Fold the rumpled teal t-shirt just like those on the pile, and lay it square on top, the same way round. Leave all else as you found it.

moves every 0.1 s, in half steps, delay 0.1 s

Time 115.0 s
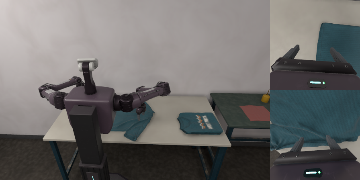C530 R507776575500600500547500588080e546669526 L368754629503593537600500491110e316680550

R500542500
R497520499500500500500
R499504498
hold
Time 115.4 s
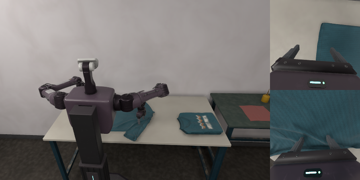C530 R507784575500600500547500588080e545671528 L368754630503593537600500491110e316680550

hold
hold
R499500498
R499502498
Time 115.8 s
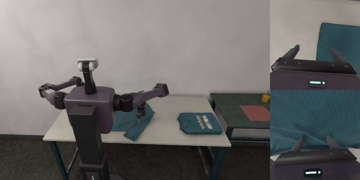C530 R507784575500600500547500588080e545671527 L368754629503593537600500491110e316680550

R498506497
R500506496
R500506496
R500506496
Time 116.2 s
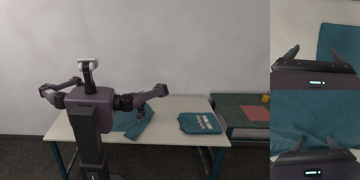C530 R507786575500600500547500588080e544672528 L368754630503593537600500491110e316680550

R500506496
R500508496
R501498497
hold
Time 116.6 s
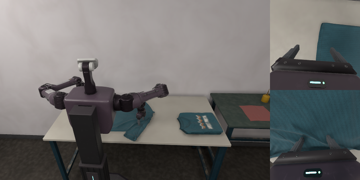C530 R507786575500600500547500588080e544672528 L368754629503593537600500491110e316680550

hold
hold
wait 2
R504494495
R508490491
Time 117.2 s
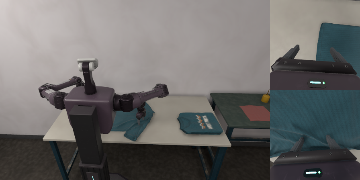C530 R507786575500600500547500588080e544673528 L368754629503593537600500491110e316680550

R515490487e513504479
R522494485503500501500e516508472
R528496484e515504473
R529498486500500500500e510504481
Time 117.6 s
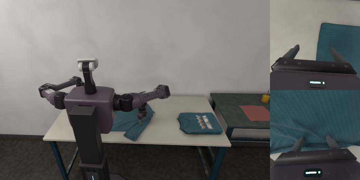C530 R511785572500600501547499588080e548673521 L368754629503593537600500491110e316681550

R527500487
R528500484
R527500482
R527498482
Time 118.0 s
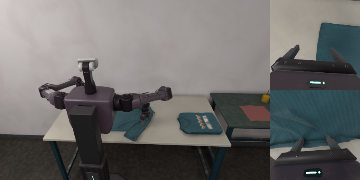C530 R516785570500600500547500588080e550673517 L368754630503593537600500491110e316680550

R528498484
R526498485
R518498487
R513498490
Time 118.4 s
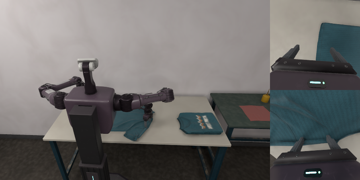C530 R523785566500600500547500588080e552673512 L368754629503593537600500491110e316680550

hold
hold
hold
hold
hold
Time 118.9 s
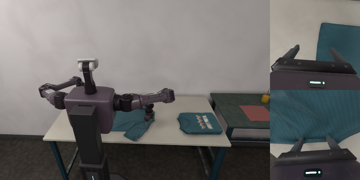C530 R524785565500600500547500588079e553673510 L368754630503593537600500491110e316680550

hold
R515498489500500500530
R529496481500502500500
R529486486500510500500
R520472495499518498500
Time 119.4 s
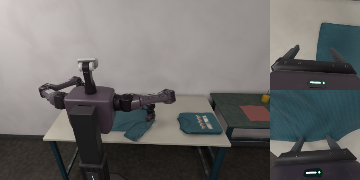C530 R529783563500600500550500587094e554673506 L369754629503593537600500491110e316680550

R508452509499524498500
R498438520500528500500
R494432526500528500500
R494432529500526500500e495480519 Le505502504
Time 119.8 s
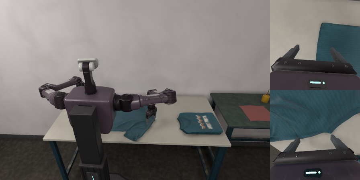C530 R530771567500600500566500575109e554670504 L368754630503593537600500491110e316680550

R492438534500526500500
R491444537503528501500
R487450537505530501500
R485454538506530503500
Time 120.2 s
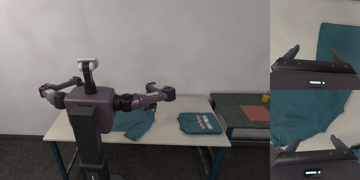C530 R528760574500600502579499561109e554668507 L368754630503593537600500491110e316680550

R480456541506530503500
R479456544508530502500
R474458547508528502500
R472462548508528502500
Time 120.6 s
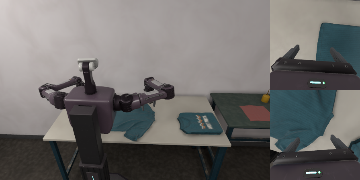C530 R523749586499600508592498539109e552665513 L368754629503593537600500491110e316680550

R469466550508530502500e479482544
R466468554508530502500e473472550
R462468559508530502500e470472552
R460470560508530502500e466480554
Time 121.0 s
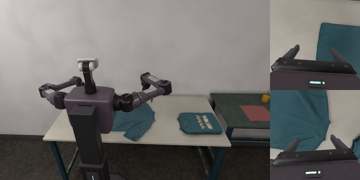C530 R517743596500599514598498520109e548661520 L369754629503593537600500491110e316680550

R458472559508528502500e464482553
R459474558508526502500e462476550
R467482547506522503500e463480544
R477490532505516501500
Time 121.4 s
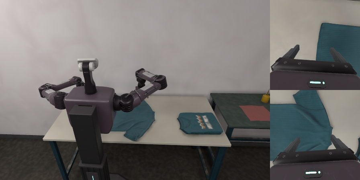C530 R508737611501598519600499497109e539655532 L368754630503593537600500491110e316680550

R490494515
R498498504
hold
hold
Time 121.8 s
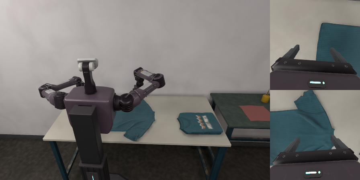C530 R506737613502598520600500493109e538655534 L368754629503593537600500491110e316681550

hold
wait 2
R502498496500502500500
hold
hold
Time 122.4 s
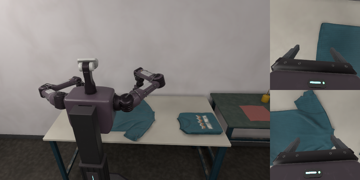C530 R506737613502598520600500493109e538655534 L368754630503593537600500491110e316681550

hold
B496500500
B485499501
B471497502
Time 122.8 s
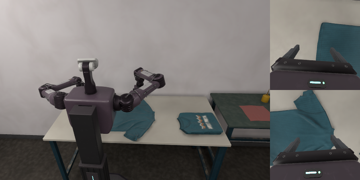C530 R506738612502598520600500493109e538655531 L368755628503593537600500491110e316681547

B458496503
R501492486 B448496503
B443496503
B445496503
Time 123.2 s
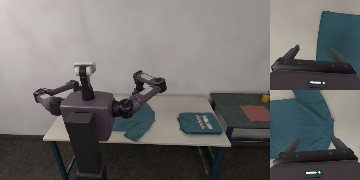C530 R505736589502598521600500494109e538655510 L367754604503593538600500492110e314680524

B451496503
B461497503
B475498502
hold
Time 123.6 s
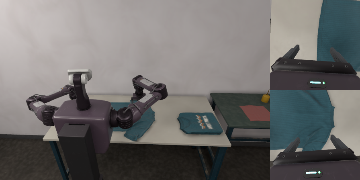C530 R504737572502598521600500494109e536655495 L365754586503593538600500492110e315681506

hold
hold
hold
hold
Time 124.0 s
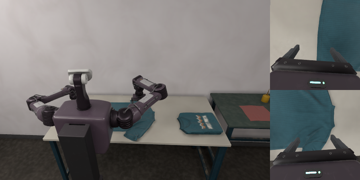C530 R504738574502598520600500494109e536655495 L365755588503593537600500492110e315681506

hold
hold
hold
hold
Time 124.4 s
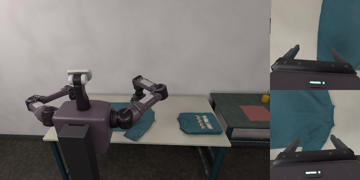C530 R504737572502598521600500494109e537655494 L365754586503593538600500492110e314680506

hold
R499502489500494500460 L501500490498506501460
R497504479499488498460 L503500485499514503460
R497510470499484498460 L504502479498520504460
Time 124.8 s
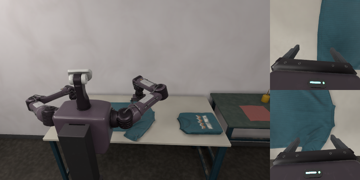C530 R503738571501598520600499499109e538655493 L366755586504593537599501487110e314680505

R496516465496480498500 L507506475496526505500
R495520464496476498460 L508508474494528506460
R494520465496476498472 L508508474494528506461
R493520463496476498500 L507506475494528506500
